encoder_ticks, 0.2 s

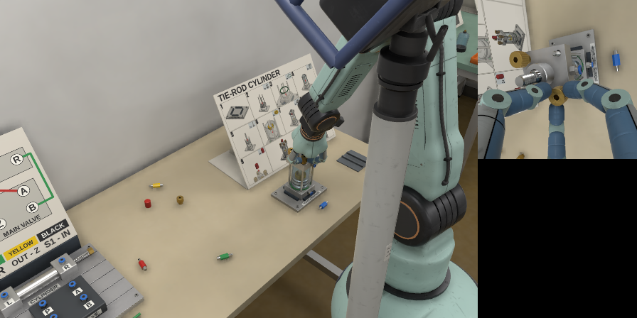R joints 2 7 143 -83 16 -69, 382 -83 163, 38 -29 -88, -73 49 -47, 16, tips 0 -16 146, 15 7 146, -14 7 145. Torso joints 320. Base. Camera -307 653 916, 64 -47 -61, -60 -80 0
2074,2125,3676,1107,2226,1267,16,0,-16,146,15,7,146,-14,7,145,320,0,0,2048

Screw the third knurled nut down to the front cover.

2075,2128,3676,1100,2226,1593,1,0,-12,144,7,5,143,-10,4,144,320,0,0,2048
